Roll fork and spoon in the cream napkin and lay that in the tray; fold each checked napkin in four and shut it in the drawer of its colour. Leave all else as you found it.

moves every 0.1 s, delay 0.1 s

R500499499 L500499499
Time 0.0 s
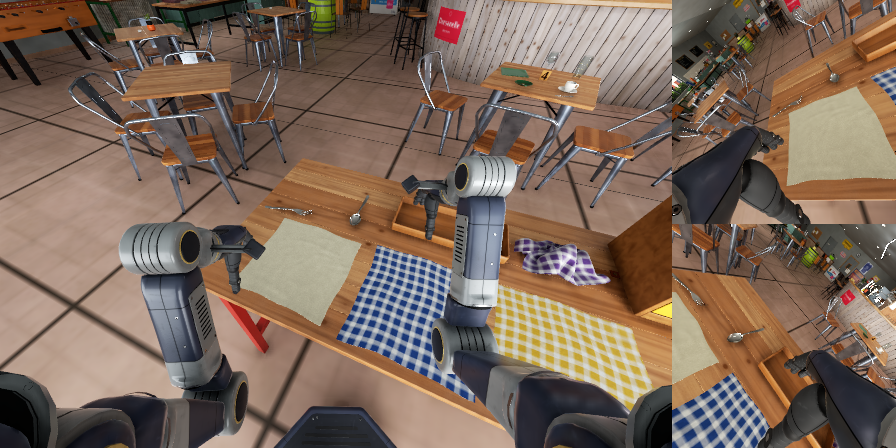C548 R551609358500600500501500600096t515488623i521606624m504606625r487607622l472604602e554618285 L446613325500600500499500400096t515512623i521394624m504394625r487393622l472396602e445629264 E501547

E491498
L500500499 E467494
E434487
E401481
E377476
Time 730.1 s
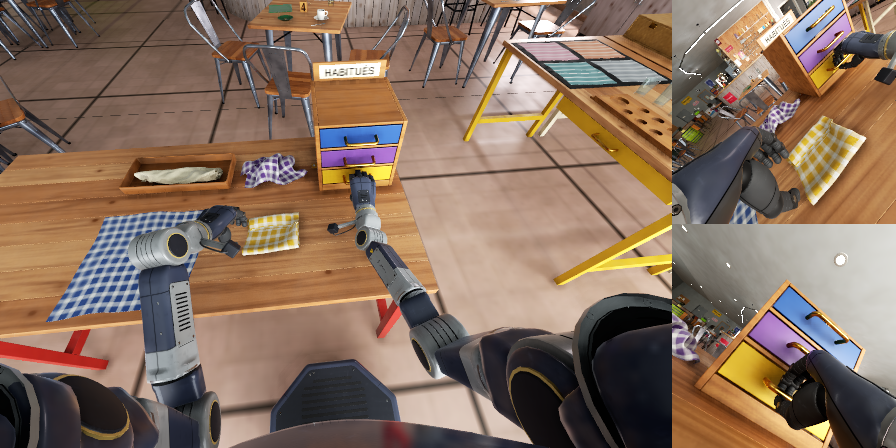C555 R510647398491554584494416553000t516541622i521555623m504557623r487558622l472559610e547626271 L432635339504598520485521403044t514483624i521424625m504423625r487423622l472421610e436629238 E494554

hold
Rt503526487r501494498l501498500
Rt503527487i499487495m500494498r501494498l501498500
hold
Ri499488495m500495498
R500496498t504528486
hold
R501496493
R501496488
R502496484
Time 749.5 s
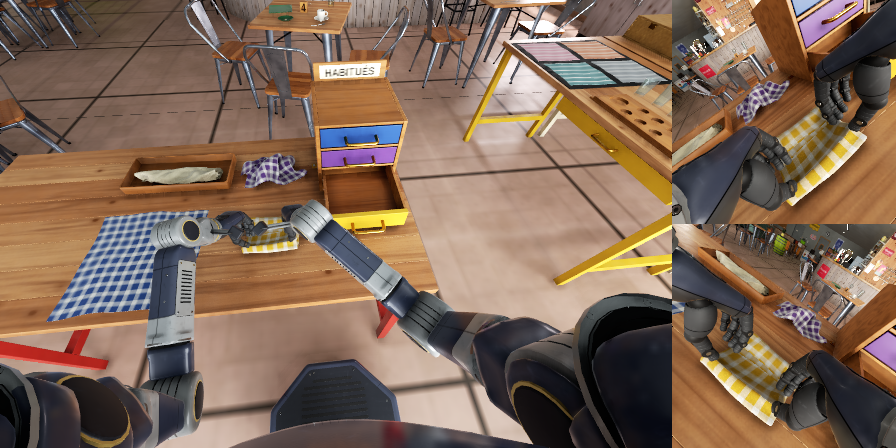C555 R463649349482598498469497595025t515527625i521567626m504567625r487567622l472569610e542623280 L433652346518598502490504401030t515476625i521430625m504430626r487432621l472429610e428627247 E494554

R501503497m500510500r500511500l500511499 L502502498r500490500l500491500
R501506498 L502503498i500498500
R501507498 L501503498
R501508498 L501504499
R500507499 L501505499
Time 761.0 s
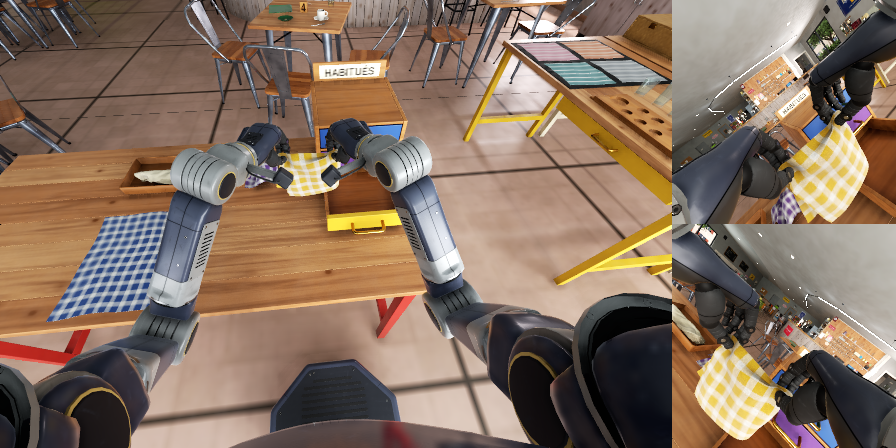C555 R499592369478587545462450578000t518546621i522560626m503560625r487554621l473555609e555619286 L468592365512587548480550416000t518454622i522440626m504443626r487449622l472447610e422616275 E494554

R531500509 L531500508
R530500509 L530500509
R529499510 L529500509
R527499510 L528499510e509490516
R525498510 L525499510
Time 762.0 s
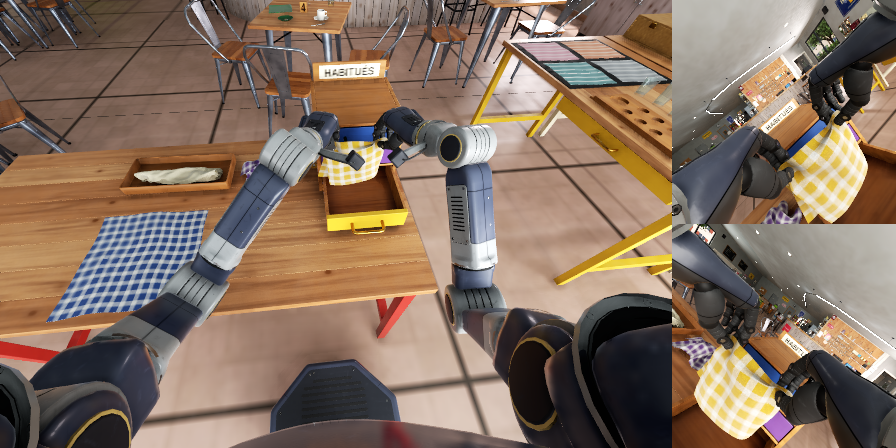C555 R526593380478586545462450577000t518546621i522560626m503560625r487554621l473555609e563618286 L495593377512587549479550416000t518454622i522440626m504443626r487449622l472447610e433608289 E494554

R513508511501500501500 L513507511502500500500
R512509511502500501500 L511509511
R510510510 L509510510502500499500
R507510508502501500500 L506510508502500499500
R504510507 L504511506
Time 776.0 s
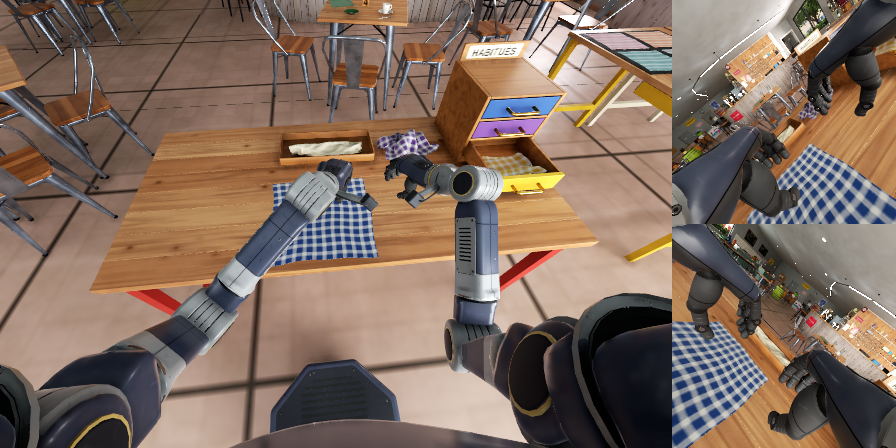C555 R536620367484594530456466583042t515519625i521575626m504575626r487576622l472578610e560626269 L499619363509594533475534409042t515481624i521425625m504425625r487424622l472422609e435618277 E494554

R494512484501502500500 L476513483501498500500i500499500l500499500
R494514482500502500500 L474514481500497500500t500501500
R494515481500503500500t500499500m500501500l500501500 L472514480500497500500
R493516480500503500500 L470516478500497500500
R492517479500503500500 L468517476501497500500m500499500
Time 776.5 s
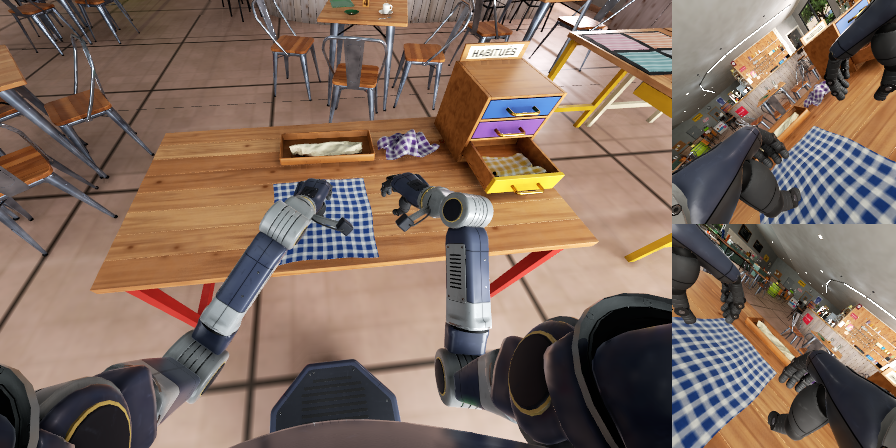C555 R533628358485594531461465585043t515518625i521575626m504576626r487576622l473578610e554629255 L485627353508594534480535409043t515482624i521424625m504424625r487423622l472421609e433627257 E494554

R492518479501503500500 L467517476501497500500
R493518479501503500500i500501500 L468518476500497500500t500501500i500499500r500499500l500499500
R493518479500503500500 L468519476500497500500
R493519480500503500500 L468519476500497501500
R494519481501503500500 L470519477500497501500
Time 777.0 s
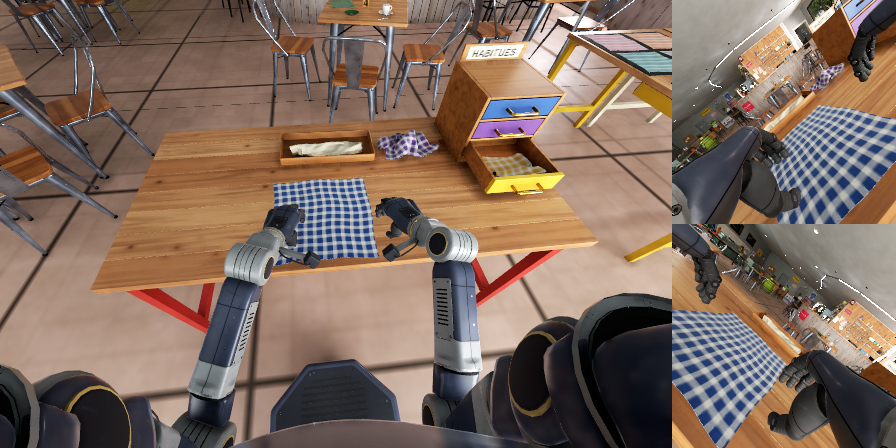C555 R529638347487593533466464587043t515518625i521576626m504576626r487576622l473579610e545629237 L467637340506593536485536408045t515483624i521423625m504423625r487423622l472421609e446629228 E494554

R494519481500503500500t500499500r500501500l500501500 L472519479501497500500t500501500
R495519483500503500500 L474519481501497500500
R495518485 L476519483500497500500i500499500m500499500r500499500l500499500
R496518487500502500500 L479518485
R497517489i500501500m500501500 L483517488500499501500
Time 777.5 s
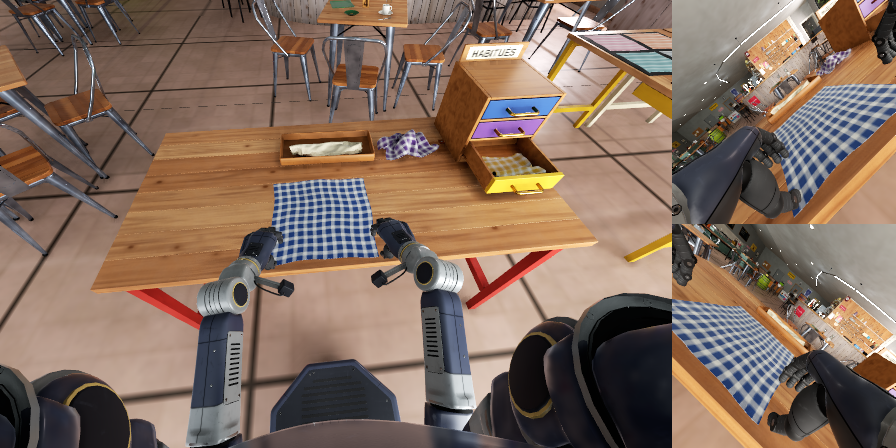C555 R526648339488593534470464588044t514517625i521576626m504576626r487577622l473579610e539625224 L454648331505593537489537408046t515484624i521422625m504422625r487422622l472420609e458625213 E494554

R498515492 L489515491500499501500
R498514495 L494514494500499500500
R499514498500501501500 L497514497
R500514499 L500514499
R500515499 L501515499
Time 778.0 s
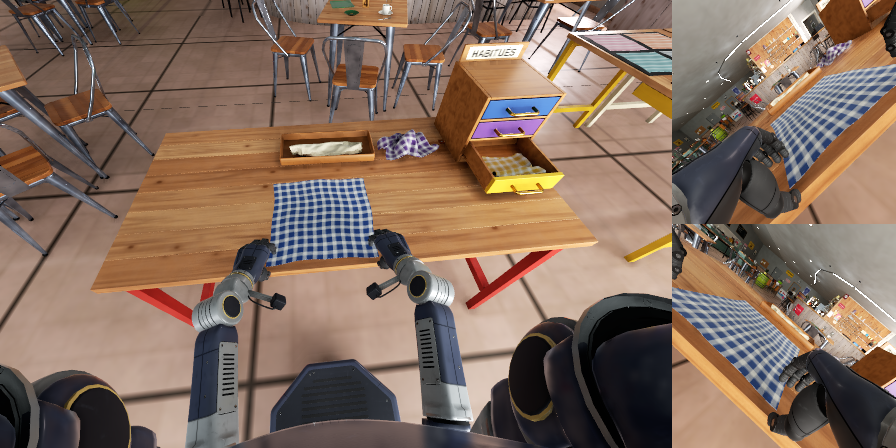C555 R526656337488593534471464589045t514517625i521577626m504577626r487577622l473579610e538623220 L450656328504593537490537408047t515484624i521422625m504422625r487422622l472420609e459623210 E494554

R500514499 L500514499
R500513499 L500513499
R500511499 L500512499
R500508500 L500508499
R500507499 L501505499
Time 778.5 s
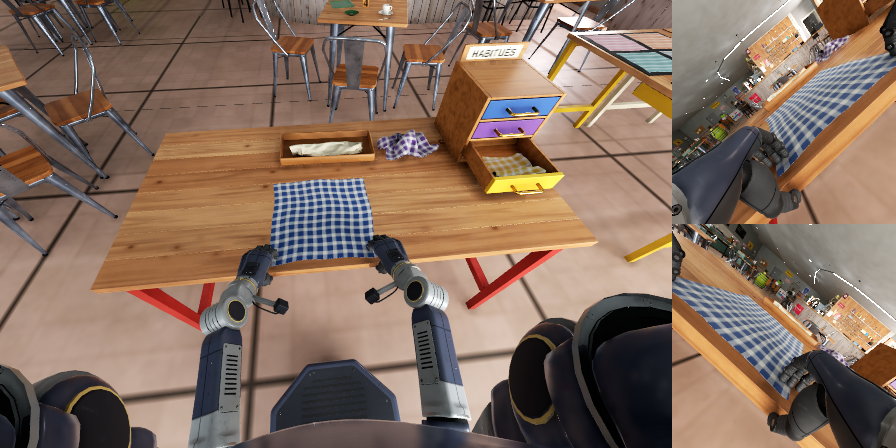C555 R526662337488593535472463588045t514517625i521577626m504577625r487577622l473579610e538623220 L450662328504593537490538408047t515484624i521422625m504422625r487422622l472420609e458623210 E494554

hold
Rt501501500i500499500m500500501r500498500l500498500 L501504500t500499500i500502500m500503500r500501500l500502500
R500506499499500500500t501506499i500497499m500499500r500495500l500495500 L500504500500500500500t500495500m500501500r500505500l500505500
R500506498500499500500t500503500i500496500m500497501r500498500l500499500e497499498 L500504499t500497500i500503500m500503500r500503500l500503500
R499506497502499501500t500504499i500497499m500499500r500497500l500497500 L501504497502500499500t500495499m500501500r500504500l500503500
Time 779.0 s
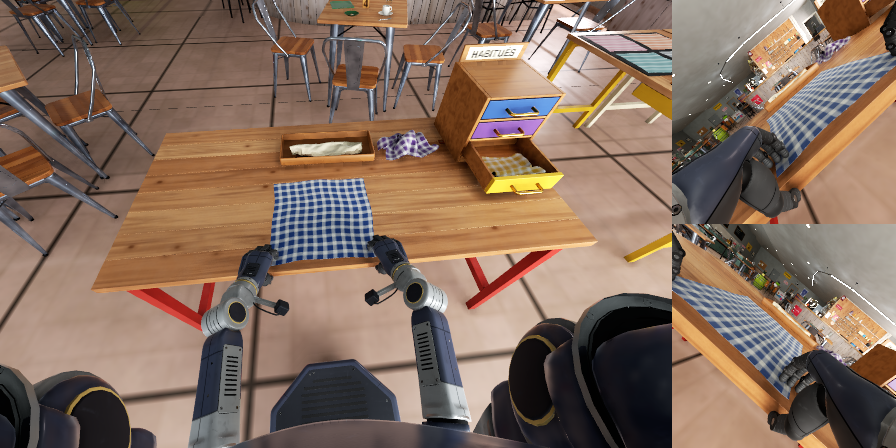C555 R526662337488592537471461587042t515521624i521577625m504578625r487574622l473576610e538623219 L450662329503592539490539409044t515481624i521422625m504421625r487425622l472423609e458623210 E494554

R499506496503500502500t501510498i500493499m500497500r500498500 L501504496503500499500t501488498i499507499m500504500l500502500
R499506495503500502500t501519495i499489498m500494499l500497500 L502504495504501499500t500499500i500505500l500501500e499497492
R499505494504499501500t501513497i499491499m500494499 L502503495505501499500t500503500r500502500l500502500e496496491
R498505494506499502500t500505500i500494500m500496500r500499500l500498500 L503503495506500499500t500505501i500504501m500504501e487496488
R500506496506500502500t500500501i500497500r500498500l500498500 L501504495507500499500m500504500e479497488
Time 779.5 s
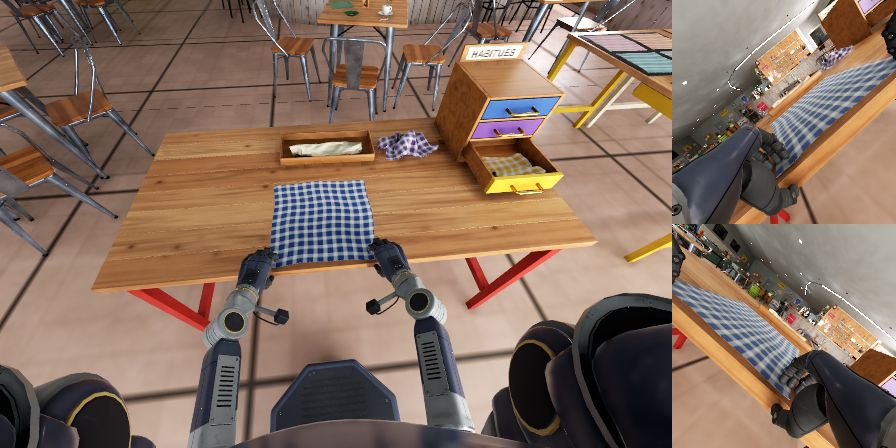C555 R525663335485587547473451583030t515529622i520573625m504575624r487572622l473574610e541621215 L451663327505587548491549413040t515480624i521426626m504424625r487428622l472426609e455621204 E494554

R501505498503500501500t500500501i500497500m500498501r500497500l500497500 L499504497504500500500t500499500i500501500m500500501r500502500l500502500e479499492
Ri500496500m500497500 Lt500490498i500506498m500502499r500503500l500503500e483500497
R500504499t500502500i500495500r500498500 Lt500497500i500503499m500504500r500499500l501500500e486500499
Rm500496500r500498500l500498500 Lt500496499i500506499m500503499r500502500l501503500e487500499
Ri500495499 Lt501491498i500509499m500504499r500502500
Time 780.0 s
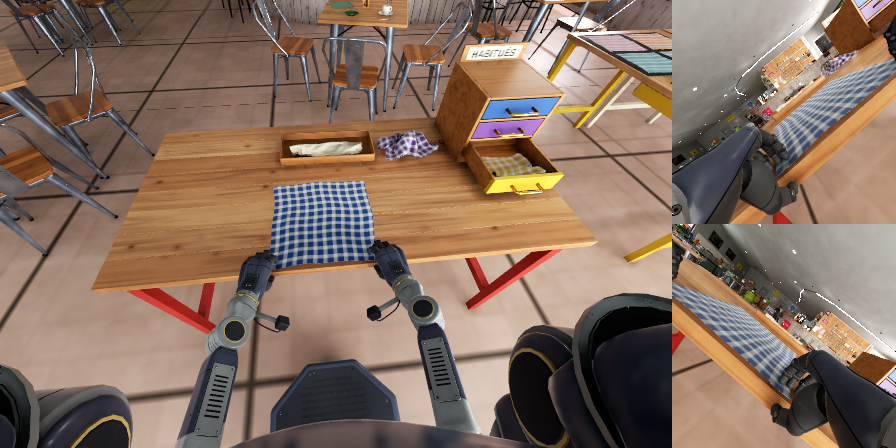C555 R526663335484585550473447581031t515529624i521573626m504575625r487568621l473571610e544621213 L451663327505585552491552415034t515476624i521427625m504425625r487429622l473428609e445621202 E494554

R500504499499500500500t500503499i500494499m500496499 L501503499500500500500t500501501i500502500m500504500r501500500l500499500e488500499
R499505498502500501500m500495499r500499500l500499500 L501503497503500499500t500500501m500501500r500501500l500501500
R499506496506499502500e514498495 L501505496506500499500t500498500i500503499m500502500r500502500
R500506495506499502500e507497495 L501505496507500499500t500494498i500505499m500503499l500503500
R500506496506500502500e497498497 L501504496506500500500t500493498
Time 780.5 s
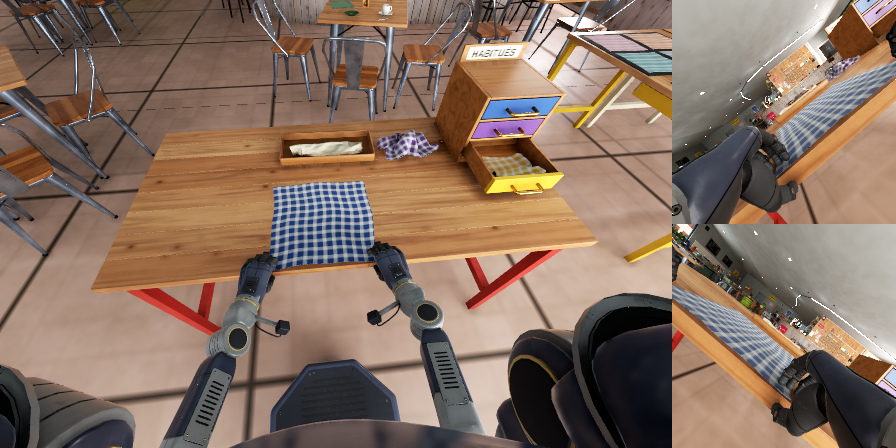C555 R525663334481581556474441576027t515530623i521571625m504573625r487567622l473569610e547620212 L451663326506580559492560420028t516471623i521429625m504427625r487433622l473430609e431619201 E494554

R501505497505501502500e493499498 L500503497505500500500t499504501i500500501m500502500r500499500l500499500
Lt500498500i500502500r500499500l500499500
hold
Lt501494499i500505499m500502499r500501500l500501500
Lt500506501i500503500m500503500r500499500l500499500
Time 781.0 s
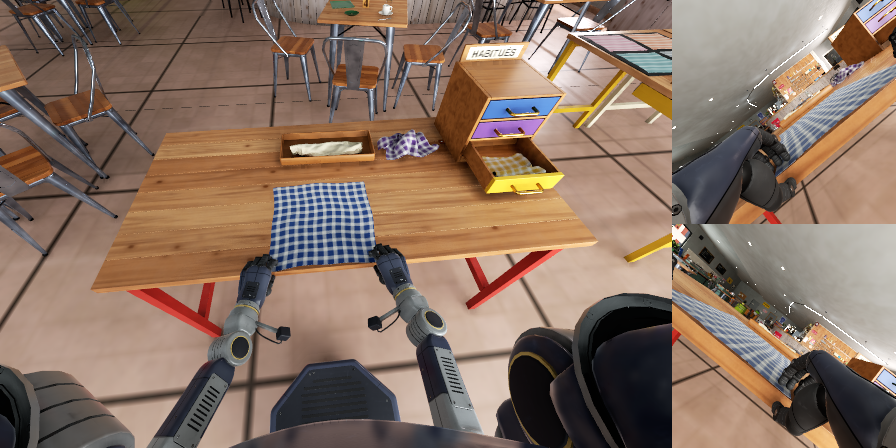C555 R526663334480577560476436573026t515531623i521571625m504573625r487568622l473569610e546620211 L451663325506577563492563423025t516468623i521429625m504428625r487432622l473430609e426618202 E494554

R500504499500500500500 L501502499500501500500t500503501i500502500m500501500r500501500l500501500
R500504498501500500500 L501502499501501500500t500498500i499504499m500502500r500501500
R500503497502500501500 L501502498503500499500t500494499l500502500
R500503496503500502500 L501501497504500499500t500501501i500503500m500503500r500501500
R500502496504500502500r500499500l500499500 L502501496505500500500t499504501i500504500m500505500r500502500l500502500
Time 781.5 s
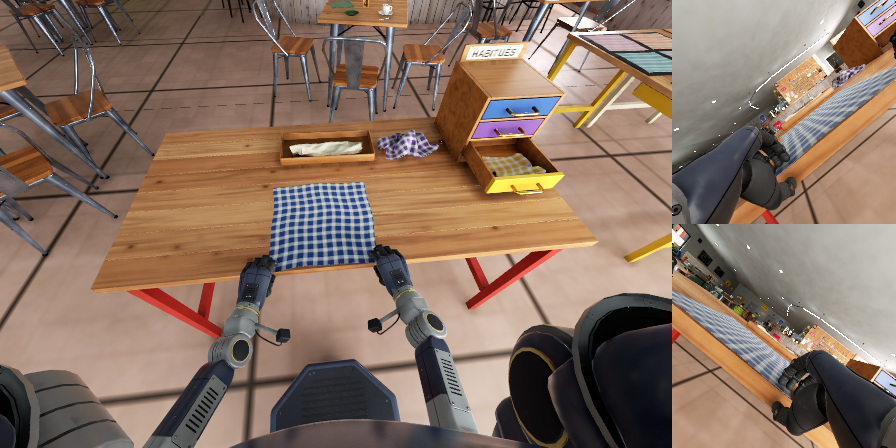C555 R526664333479574563477433571025t515531623i521571625m504572625r487567622l473569610e542619211 L451663325507574567492567426023t516468623i521430625m504429625r487434622l472432609e422617202 E494554

R500501496505500501500 L502500496505500500500m500505500
R500500497505500501500t500501500i500496499 L502500497505500499500i500505500m500506500r500503500l500503500
R500500497504500502500t500502500i500495499m500498500r500499500 L501500497504500499500t500501500i500505500m500506500
R500499498504499502500t500496502i500499501m500499501r500497500l500497500 L501499498504501500500i500505500m500506499r500504500l500504500
R500498498503500501500t500499502i500492501m500491501r500495500l500495500 L501499498503501500500t500498500i500502500m500502499r500504500l500504500
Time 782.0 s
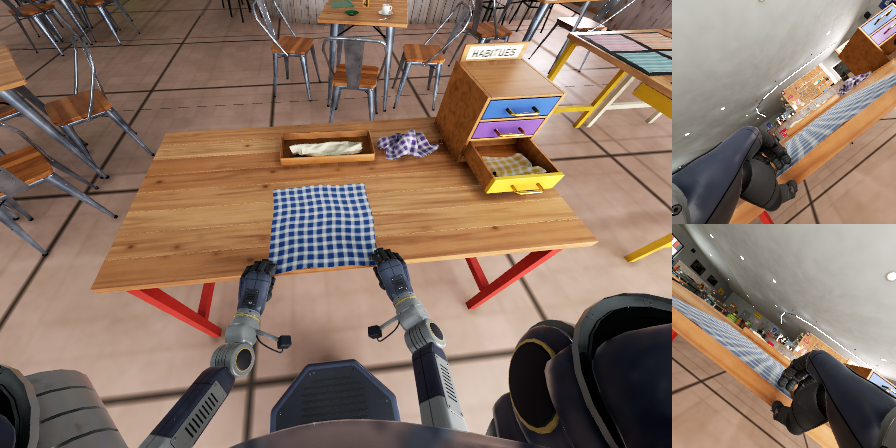C555 R525663332477568569479427565022t515532623i521568625m504570625r487565622l473568610e537618211 L451663324507568573493573432022t515472624i521436626m504436626r487437622l472435609e418616204 E494554

R500498499502500500500t500500501i500491500m500489500r500495500l500494500 L501498498502500499500t501490498i500505499m500503499r500504500l500504500
R500497499502500501500t500504500i500494500m500494500r500495500l500495499 L501497498502500500500t500498500i500504500m500503500
R500498498502500501500t500505500i500493499m500494499r500495500l500495499 L501497499502500500500t500497500i500506500m500505500r500503500l500503500
R500498498502500501500m500494500l500497500 L501497499502500500500t500499501i500504500m500505500
Rt500504500i500494500r500495500l500496500 L501497499502500500500i500506500m500505500r500505500l500505500
